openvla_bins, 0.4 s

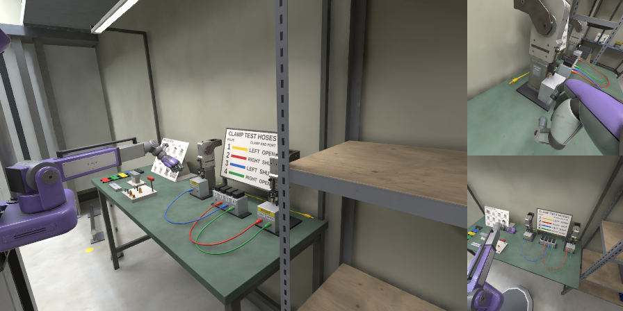R -345 101 1571, 31 78 54, 80 10 -59, 9, tips 17 28 104, 18 67 105, 7 36 87, -9 31 78, -18 32 70. Base. Camera 586, -6 -97 -24

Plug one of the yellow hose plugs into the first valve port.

128 128 128 128 128 128 24 128 128 128 128 128 128 128 128 128 128 128 128 128 128 128 132 210 108
